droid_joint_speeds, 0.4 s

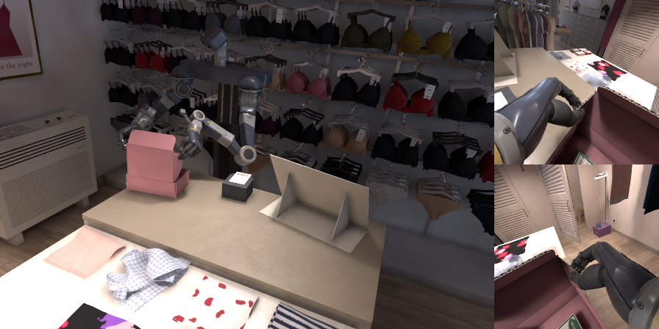R joints 46 46 -68 106 13 -64 95, 608 -137 195, 52 56 -64, 78 -62 8, 0, tips 17 40 124, 24 55 125, 7 52 124, -9 41 58, -21 40 53. L joints 18 39 -63 110 -24 -102 119, 550 103 195, 72 -25 -64, -39 -92 -8, 0, tips 18 -38 124, 20 -52 125, 8 -50 123, -10 -42 56, -22 -42 51. Torso joints 616. Base. Camera 1718 936 820, -83 -36 -41, -43 90 7

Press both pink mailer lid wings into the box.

[-0.06, -0.01, 0.01, 0.02, -0.09, -0.08, 0.08, 1.00, -0.003, 0.000, 0.000, 0.000, 0.000, 0.000, 0.000, 0.005, 0.004, -0.001, 0.003, -0.002, -0.001, 0.003, -0.003, 0.09, 0.00, -0.02, 0.02, 0.06, 0.08, -0.06, 1.00, 0.000, 0.000, 0.000, 0.000, 0.000, 0.000, 0.000, 0.000, 0.000, -0.002, -0.001, -0.001, 0.000, 0.000, 0.000, -0.001, 0.000, 0.000, 0.000]
